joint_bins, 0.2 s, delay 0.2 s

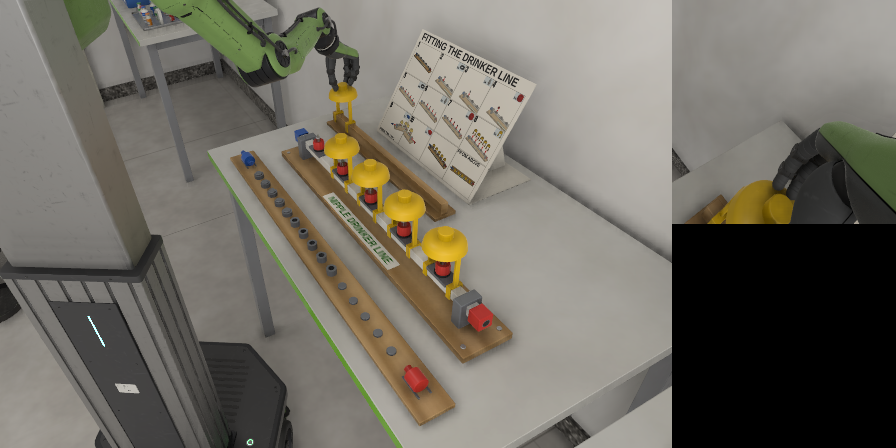R joints 27 22 61 -57 34, 610 -405 148, 1 0 -100, 79 -61 1, 33, tips 15 22 124, 24 70 125, 6 70 125, -10 40 66. Torso joints 896. Base. Camera -776 -574 786, 77 12 -63, 10 -99 -7

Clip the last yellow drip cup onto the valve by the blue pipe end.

128 128 128 128 128 52 127 130 128 128 125 128 128 125 128 128 128 128 128 128 128 128
